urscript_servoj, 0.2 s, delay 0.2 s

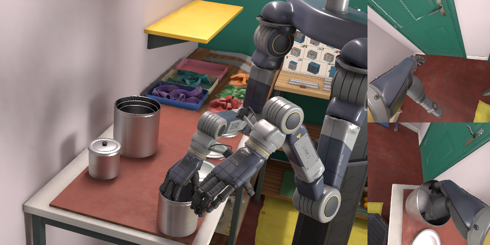R joints 1 10 -39 96 -3 -74 18, 423 3 103, -10 -4 -99, 93 35 -11, 76, tips 13 10 127, 21 104 124, 5 98 127, -12 106 121, -27 101 104. L joints 33 27 -17 118 12 -107 2, 455 301 301, 0 0 -100, -98 -19 0, 96, tips 15 29 113, 21 -123 113, 4 -123 114, -13 -124 111, -29 -119 91. Torso joints 728. Base. Camera 896 1106 910, -34 -84 -42, -94 33 9
servoj([0.0131, 0.1824, -0.6759, 1.6679, -0.0534, -1.2982, 0.3221]) # right
rq_move(53) # right
set_thumb([0.013, 0.010, 0.127]) # right
set_index([0.021, 0.104, 0.124]) # right
set_middle([0.005, 0.098, 0.127]) # right
set_ring([-0.012, 0.106, 0.121]) # right
set_little([-0.027, 0.101, 0.104]) # right
servoj([0.5843, 0.4754, -0.2953, 2.0676, 0.2007, -1.8660, 0.0387]) # left
rq_move(0) # left
set_thumb([0.015, 0.029, 0.113]) # left
set_index([0.021, -0.123, 0.113]) # left
set_middle([0.004, -0.123, 0.114]) # left
set_ring([-0.013, -0.124, 0.111]) # left
set_little([-0.029, -0.119, 0.091]) # left
set_torso([0.728])
set_base([0.000, 0.000, 0.0000])

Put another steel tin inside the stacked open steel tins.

servoj([0.0151, 0.1729, -0.6760, 1.6819, -0.0599, -1.3015, 0.3193]) # right
rq_move(0) # right
set_thumb([0.025, -0.044, 0.104]) # right
set_index([0.021, 0.111, 0.122]) # right
set_middle([0.001, 0.133, 0.110]) # right
set_ring([-0.013, 0.114, 0.117]) # right
set_little([-0.029, 0.110, 0.098]) # right
set_thumb([0.014, 0.030, 0.113]) # left
set_ring([-0.012, -0.123, 0.111]) # left
set_little([-0.029, -0.120, 0.089]) # left
